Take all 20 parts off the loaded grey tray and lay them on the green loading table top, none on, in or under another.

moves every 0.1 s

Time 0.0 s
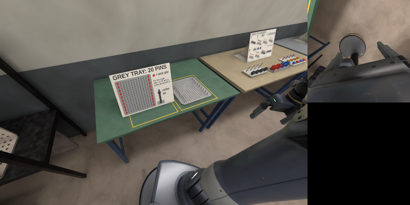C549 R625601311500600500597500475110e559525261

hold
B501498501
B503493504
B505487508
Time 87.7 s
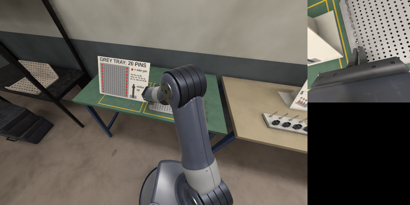C549 R501655387513585551597500475008e519545303

R501480500
R501485500
hold
hold
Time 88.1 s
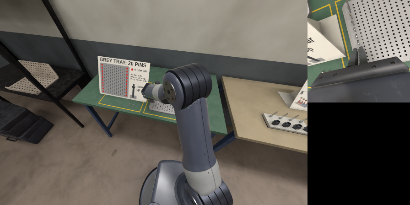C549 R501650387513585551597500475008e520543301

R496496493496500501500
R489493487491500503500
R480493483486500504500
R472496481483500504500
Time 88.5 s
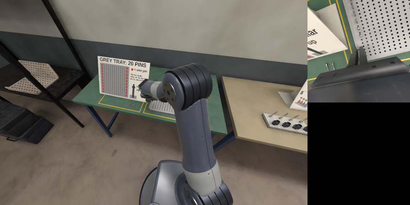C549 R495648382510592537597500475008e519542300

R464500482482500504500
R459503483481500505500
R458507487481500505500
R459511490482499505500
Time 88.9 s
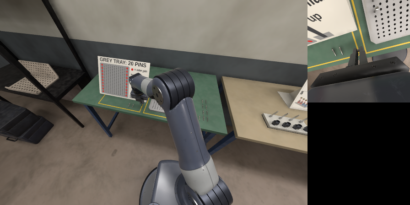C549 R476650376503599510597499475008e513549305

R465514494482500505500
R471514498482500505500
R481514502485500504500
R490514505489500503500
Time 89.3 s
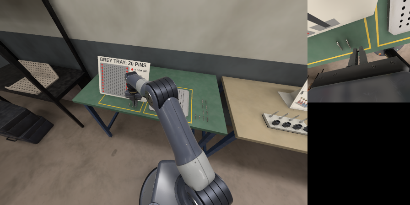C549 R465657375497599486597499476008e506563315

R499512508494500502500
R503511510
R504511509
R502511506
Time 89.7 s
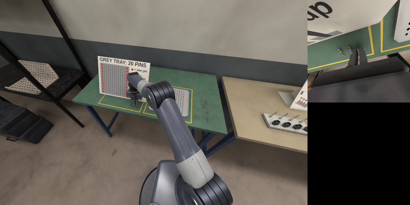C549 R466662380496598482597500476008e506572320

R501507503
R501503500
hold
R501499499
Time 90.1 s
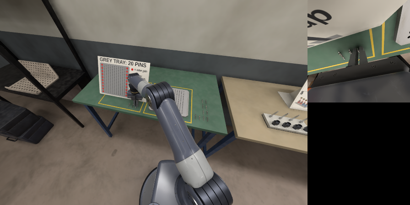C549 R466663380496598482597500476007e506573321

hold
hold
hold
R501498499
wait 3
R500499499500500500509
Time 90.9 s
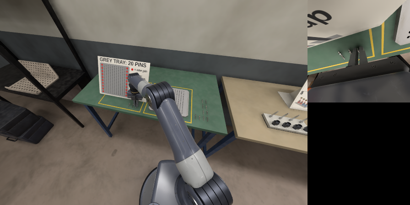C549 R466663380496598482597500476007e506573321

hold
hold
hold
R502496498503500500500
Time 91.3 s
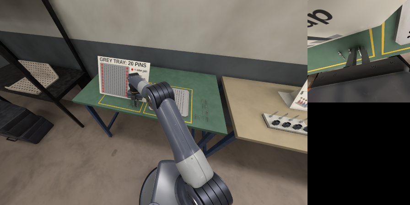C549 R466663380496598482597500476016e506573321

R505490498507500499500
R513484498511500497500
R524480497514500496500
R534479498515500496500
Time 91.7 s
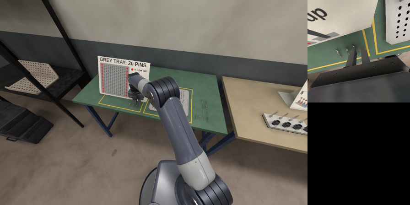C549 R472657380500600498597500476016e509561314

R541480502515500496500
R543484506515500496500
R544487510516500496500
R542490516516500496500
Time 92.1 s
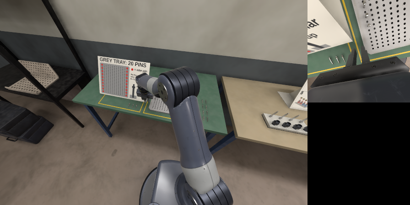C549 R490650382505598521597500476016e518547305

R536495522515500496500
R527500524516500496500
R517504520516501496500
R508504513513500497500
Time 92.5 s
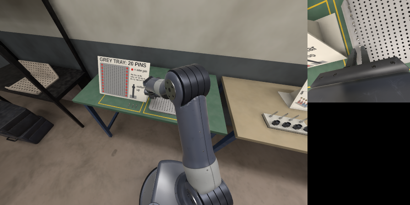C549 R502650392511590543597500475016e521545305

R503503506509500498500
R501502501505500499500
hold
R501500499
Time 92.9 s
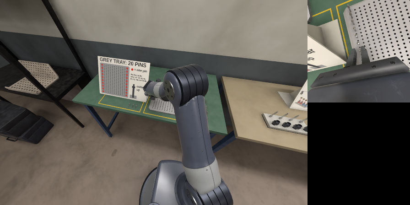C549 R503651394512585551597500476016e521546305

hold
hold
R501507497
R502514495
R501515496
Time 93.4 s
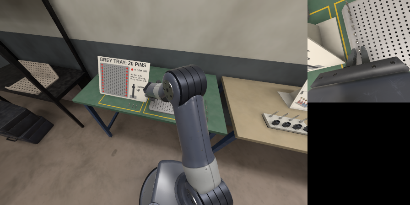C549 R503655393513585551597500476016e520547306

R501510498
R500505499
R501501499
hold
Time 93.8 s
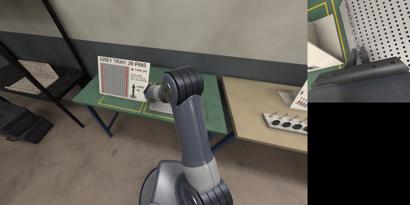C549 R503658393513585551597500476016e519548307

R501499499500500500491
hold
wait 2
R501499499500500500497
hold
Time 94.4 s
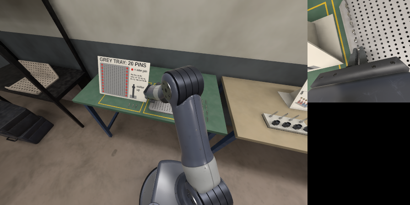C549 R503658393513585551597500476008e519548307

R501498499
R501494499
R501489499
R500483499
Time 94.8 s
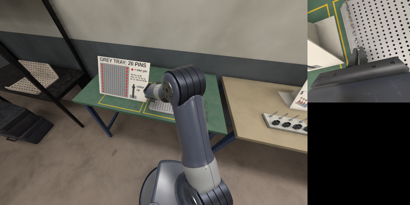C549 R503655393513585551597500476008e520547306

R500480499
R500486500
R501495500
hold
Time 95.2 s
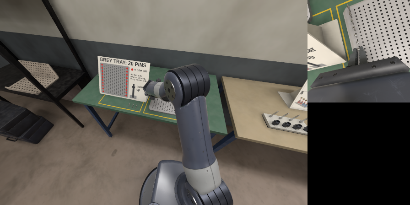C549 R503650393513585551597500476008e521545304

R501499499
R500499498
R497496492496500501500
R492494486492500502500
R485494479487500503500
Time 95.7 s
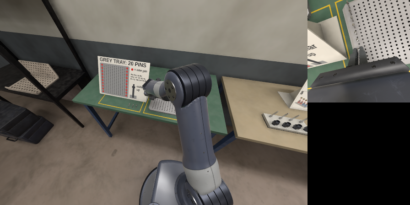C549 R501649390511588546597500476008e521544303

R477496474483500504500
R470498474482500505500
R466502475482500505500
R465506478481500505500
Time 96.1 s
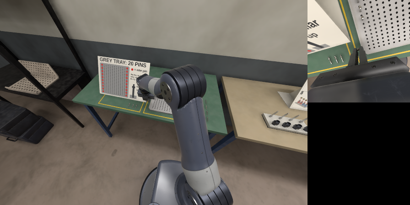C549 R488648379505598521597500476008e517545303

R465509482481500505500
R468513488482500504500
R473515493482500504500
R482516498485500504500
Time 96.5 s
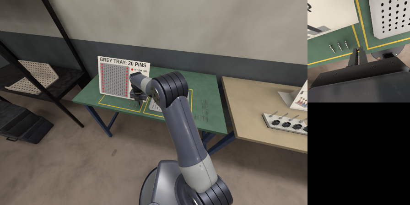C549 R474654374499600493597499476008e511556311

R492515502489500504500
R499513506494500502500
R502511510
R503511509
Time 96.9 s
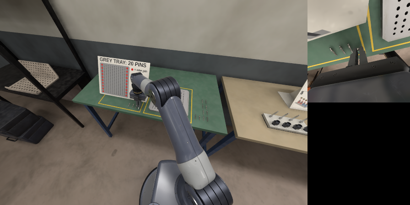C549 R472660376496598482597500476008e509566318

R503511506
R502507503
hold
hold
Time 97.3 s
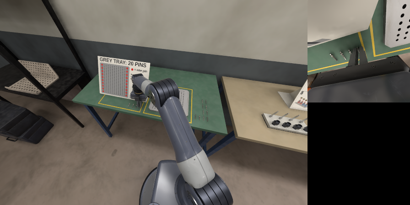C549 R473663378496598482597500476007e509569320

hold
R501499499500500500509
hold
hold
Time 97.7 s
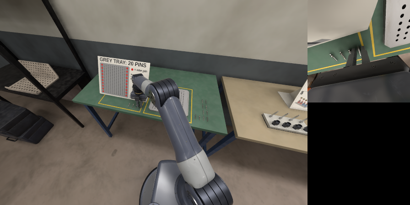C549 R473663378496598482597500476016e509569320

R500499499
R501496499502498500500
R503492498505495501500
R508486498509492502500
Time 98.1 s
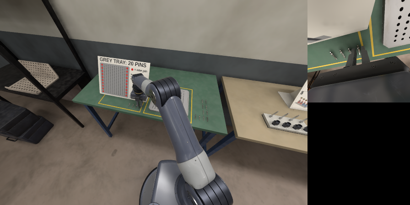C549 R474661378496599487598502481016e510566319

R515482499511490502500
R522480500512488502500
R526482502512488502500
R528483505512488502500
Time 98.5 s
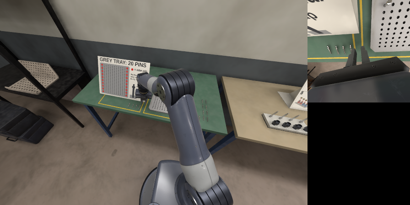C549 R483653379493600505600507500016e516553311

R529486508512488501500
R529489511512488501500
R527491514513487502500
R526494518513487502500
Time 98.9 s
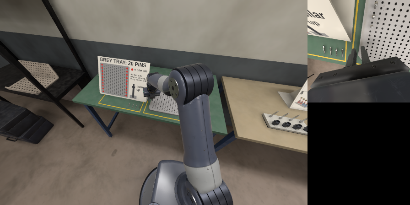C549 R495649385488597522598507520016e524545306

R524497521512488502500
R521499523512488502500
R516501523512488502500
R512503520512488502500
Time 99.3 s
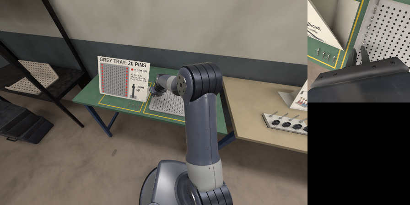C549 R503649395480591536592505539016e530545307

R508505515512488502500
R505504509511490502500
R502503504508494501500
R502501501504497500500
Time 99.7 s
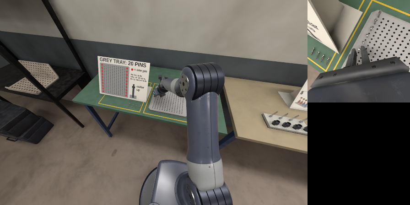C549 R505652399473585545586500551016e533546309

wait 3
R500499499
hold
R499499499
hold
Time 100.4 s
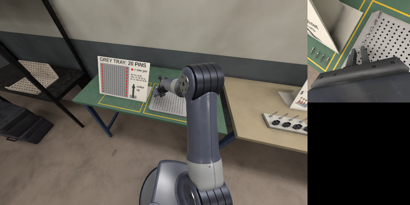C549 R504652399473585545586500551016e533547309

hold
hold
R500507499
R499513499500499500500
R499513499
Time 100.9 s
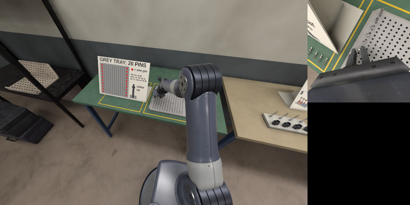C549 R504655399473585545585500552016e532548311

R501509500
R501504499
R501501499
hold
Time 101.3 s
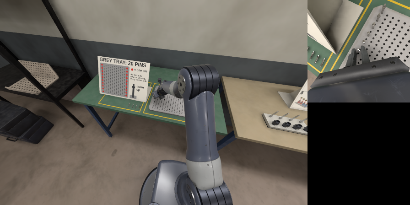C549 R504657399473585545585500552016e532549312

R501499499500500501491
hold
hold
R500499499500500500497
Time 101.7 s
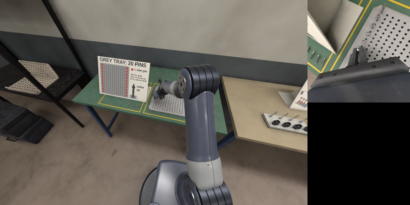C549 R504657399472585544585501552008e532549312

hold
hold
R500498499
R501494499
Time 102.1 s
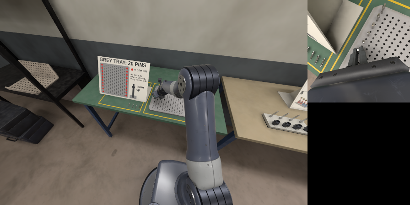C549 R504657399472585544585501552007e532549312

R501488499
R500482499
R500479499
R500486499
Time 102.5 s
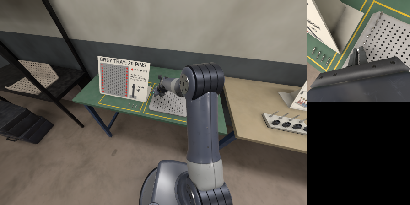C549 R504650399472585544585501552007e533546309

hold
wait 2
R501499499
R502499499
hold
